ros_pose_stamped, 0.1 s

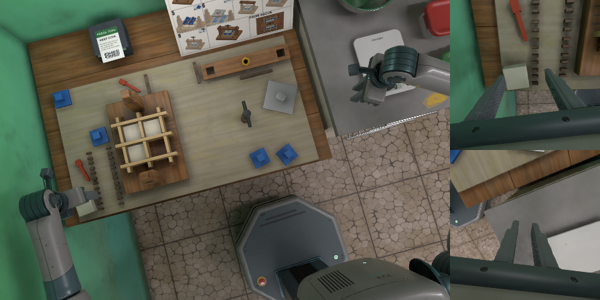R 593 -240 165, 0 0 -100, 84 -53 0, 24. L 538 687 94, 0 0 -100, 7 -100 0, 76. Base. Camera 452 236 1199, 9 -3 -100, -30 -95 0
right_pose: {position: {x: 0.5935, y: -0.2405, z: 0.1652}, orientation: {x: -0.876, y: -0.482, z: 0.000, w: 0.002}}
right_gripper: {position: 0.0243}
left_pose: {position: {x: 0.5383, y: 0.6874, z: 0.0937}, orientation: {x: 0.999, y: 0.035, z: 0.001, w: 0.000}}
left_gripper: {position: 0.0756}
base: {forward: 0.0000, left: 0.0000, turn_left: 0.000}

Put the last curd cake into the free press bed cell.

right_pose: {position: {x: 0.5935, y: -0.2406, z: 0.1652}, orientation: {x: -0.876, y: -0.482, z: 0.001, w: 0.003}}
left_pose: {position: {x: 0.5215, y: 0.7099, z: 0.0835}, orientation: {x: 0.999, y: 0.035, z: 0.001, w: -0.002}}
base: {forward: 0.0000, left: 0.0001, turn_left: 0.000}
